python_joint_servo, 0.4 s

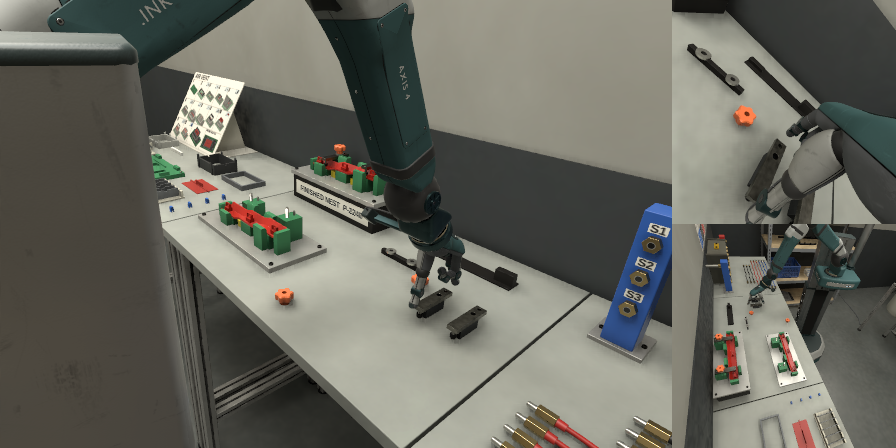R joints 76 48 106 -12 1, 215 -557 35, 1 0 -100, 23 -97 0, 69, tips 15 -10 124, 15 104 124, 6 44 75. Torso joints 736. Base. Camera -273 -112 445, 81 -41 -42, -44 -90 3
arm.servo_j([1.326, 0.838, 1.858, -0.201, 0.010])
arm.gripper.move(0.069)
arm.move_thumb(0.015, -0.010, 0.124)
arm.move_index(0.015, 0.104, 0.124)
arm.move_middle(0.006, 0.044, 0.075)
torso.move(0.736)
base.move(0.000, 0.000, 0.000)

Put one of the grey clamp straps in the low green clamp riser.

arm.servo_j([1.326, 0.859, 1.859, -0.222, 0.010])
arm.move_thumb(0.015, -0.011, 0.123)
arm.move_middle(0.007, 0.044, 0.074)
